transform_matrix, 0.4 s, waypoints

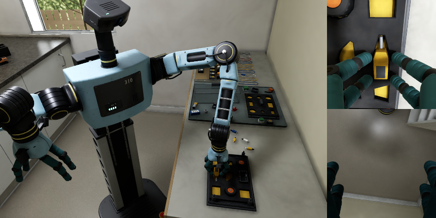R 329 -335 389, 0 0 -100, 57 82 0, 112, tips 19 -66 131, 19 66 131, -19 66 131, -19 -66 131. L 409 268 44, 1 1 -100, -70 -72 -1, 25, tips 19 21 131, 19 -21 131, -19 -21 131, -19 21 131. Base. Camera 874 -287 881, -69 44 -58, 57 82 -5
right matrix: -0.820 0.572 -0.004 0.329 0.572 0.820 0.000 -0.335 0.003 -0.002 -1.000 0.389; gripper: 0.112; thumb: 0.019 -0.066 0.131; index: 0.019 0.066 0.131; middle: -0.019 0.066 0.131; ring: -0.019 -0.066 0.131
left matrix: 0.715 -0.699 0.007 0.409 -0.699 -0.715 0.010 0.268 -0.002 -0.012 -1.000 0.044; gripper: 0.025; thumb: 0.019 0.021 0.131; index: 0.019 -0.021 0.131; middle: -0.019 -0.021 0.131; ring: -0.019 0.021 0.131
base: 0.000 0.000 0.000

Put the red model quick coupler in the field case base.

right matrix: -0.820 0.572 -0.002 0.328 0.572 0.820 0.000 -0.334 0.002 -0.001 -1.000 0.389
left matrix: 0.733 -0.680 0.008 0.413 -0.680 -0.733 0.000 0.271 0.006 -0.005 -1.000 0.133; ring: -0.019 0.022 0.131
